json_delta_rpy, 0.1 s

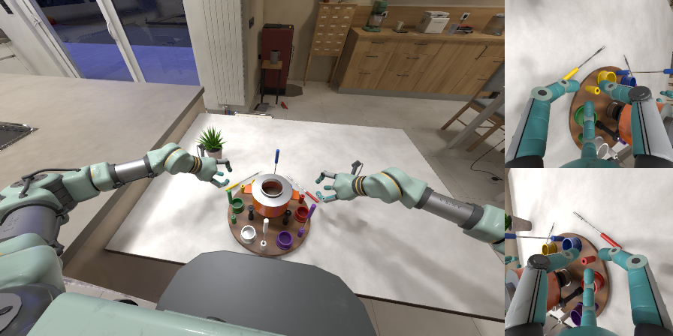R 545 -187 127, 47 46 -75, -53 -53 -66, 34, tips 0 -25 147, 22 13 146, -21 12 147. L 551 195 126, 47 -46 -75, 53 -53 66, 34, tips 0 25 146, 22 -12 147, -22 -13 146. Base. Camera 105 12 667, 68 11 -73, 16 -99 0

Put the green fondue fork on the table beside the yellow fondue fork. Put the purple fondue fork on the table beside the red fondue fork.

{"right": {"position": {"x": -10.7, "y": 4.5, "z": 16.0}, "rotation": {"roll": -2.8, "pitch": 2.8, "yaw": -0.2}}, "left": {"position": {"x": -8.8, "y": -3.6, "z": 16.1}, "rotation": {"roll": 2.7, "pitch": 2.7, "yaw": 0.1}}}
